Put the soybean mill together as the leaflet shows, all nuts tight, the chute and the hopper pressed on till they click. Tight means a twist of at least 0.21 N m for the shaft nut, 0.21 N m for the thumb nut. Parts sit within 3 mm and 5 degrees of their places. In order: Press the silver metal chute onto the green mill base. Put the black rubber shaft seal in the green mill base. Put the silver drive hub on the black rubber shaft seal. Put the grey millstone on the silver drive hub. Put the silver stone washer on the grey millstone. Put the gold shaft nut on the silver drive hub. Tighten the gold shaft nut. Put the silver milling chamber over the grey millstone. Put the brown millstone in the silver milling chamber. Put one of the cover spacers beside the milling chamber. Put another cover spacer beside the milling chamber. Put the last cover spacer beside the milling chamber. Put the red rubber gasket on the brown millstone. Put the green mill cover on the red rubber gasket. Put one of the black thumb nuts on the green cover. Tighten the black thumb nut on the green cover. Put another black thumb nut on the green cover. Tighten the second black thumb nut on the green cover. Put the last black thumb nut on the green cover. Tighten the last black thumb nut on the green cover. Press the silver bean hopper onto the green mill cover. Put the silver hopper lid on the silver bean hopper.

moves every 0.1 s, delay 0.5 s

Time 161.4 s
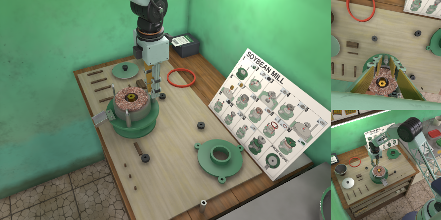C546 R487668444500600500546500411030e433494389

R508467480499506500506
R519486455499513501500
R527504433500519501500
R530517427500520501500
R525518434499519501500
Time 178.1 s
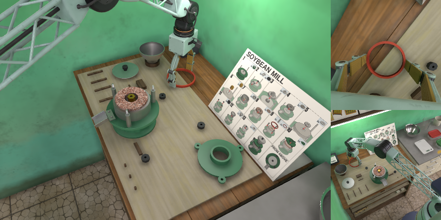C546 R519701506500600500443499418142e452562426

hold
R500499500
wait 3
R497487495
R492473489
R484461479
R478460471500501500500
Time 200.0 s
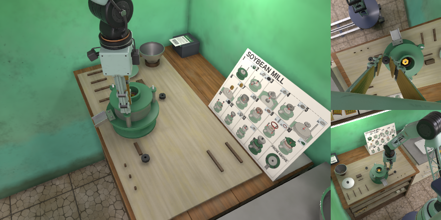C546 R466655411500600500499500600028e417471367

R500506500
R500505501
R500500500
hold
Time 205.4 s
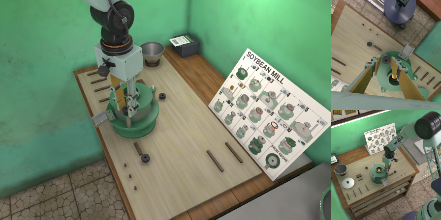C546 R466659411500600500420500561040e420474369

R500500500500459500500
R500500500500459500500
R499500499500459500500
R499500499500458500500
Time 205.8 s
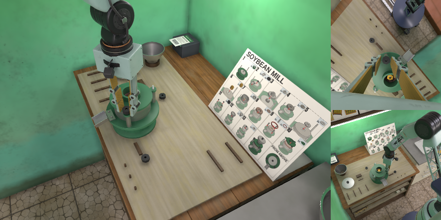C546 R466659411500600500406500533040e420474369

R500500500500458500500
R501500501500459500500
R500500501500460500500
R500500500500460500500
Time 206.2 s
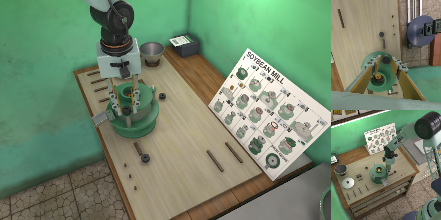C546 R466659411500600500404500473040e420474369

R500500499500459500500
R500500499500460500500
R500500500500460500500
R500500500500459500500
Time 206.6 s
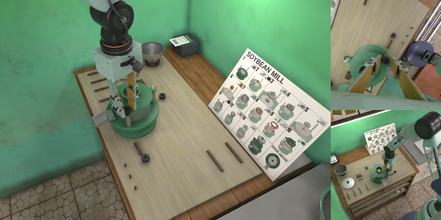C546 R466659411500600500437500422040e420474369

R500500500500458500500
R499500500500458500500
R500500500500459500500
R500501500500459500500
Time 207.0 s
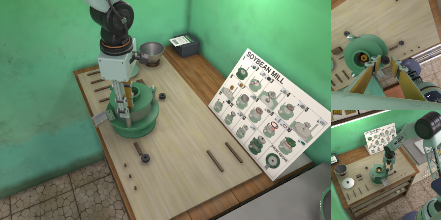C546 R465659411500600500492500400040e420474369

R500500500500459500500
R500500500500458500500
R500500500500458499500
R500500500500459499500
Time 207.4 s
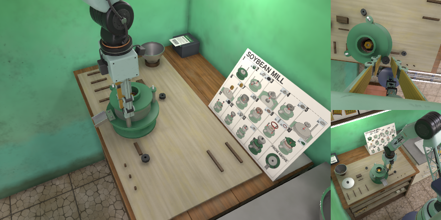C546 R465659411500600500551500414040e420474369

R500500500500459500500
R500500500499459500500
R500500500500460500500
R499499500500460500500
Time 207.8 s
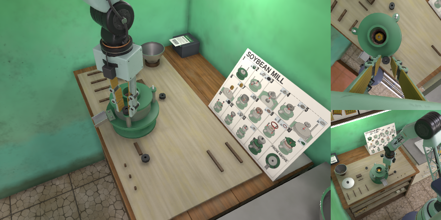C546 R465659410500600500591500459040e420474369

R500500500500459500500
R500500501500458500500
R500500500500458500500
R501500500500459500500
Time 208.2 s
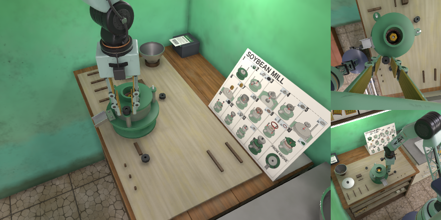C546 R466659410500600500598500519040e420474369

R501500500500459500500
R500500500500460500500
R500500500500460500500
R500500500500462500475
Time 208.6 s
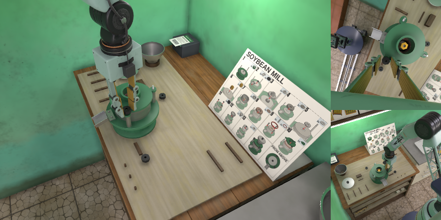C546 R465659411500600500570500572040e420474369

R500500500500475500500
R500500500500490500500
hold
R500500500
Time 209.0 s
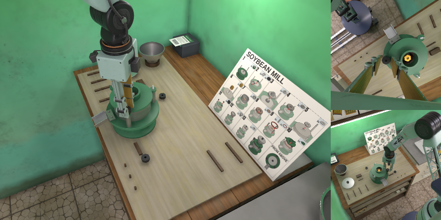C546 R466659411500600500517500599040e420474369

hold
hold
hold
hold
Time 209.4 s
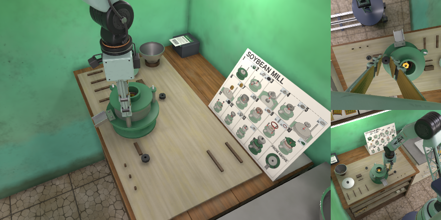C546 R466659411500600500486500599030e420474369

R500500500500517500500
R500500500500534500500
R500500500500541500500
R500500500500540500500
R500500500500540500500
R500500500500541500500
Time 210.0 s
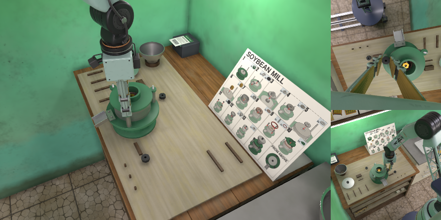C546 R466659411500600500488500599029e420474369

R500500500500541500500
R500500500500541500500
R500500500500541500500
R500500500500540500500
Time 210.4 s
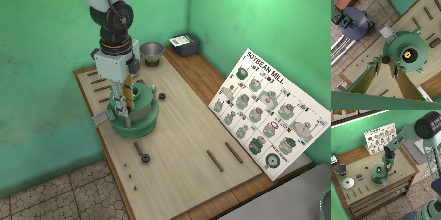C546 R466659411500600500546500589029e420474369

R500500500500540500500
R500501500500541500500
R500501500500541500500
R500501500500541500500
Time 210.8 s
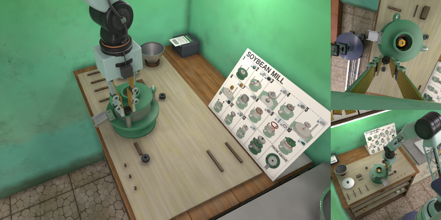C546 R466659411500600500589500547029e420474369

R500500500500541500500
R500500500500540500500
R500500500500540500500
R500500500500541500500
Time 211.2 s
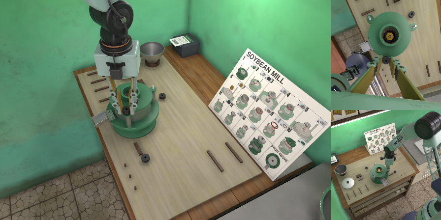C546 R465659411500600500599500488029e420474369

R500500500500541500500
R500500500500541500500
R500500500500541500500
R500500500500540500500
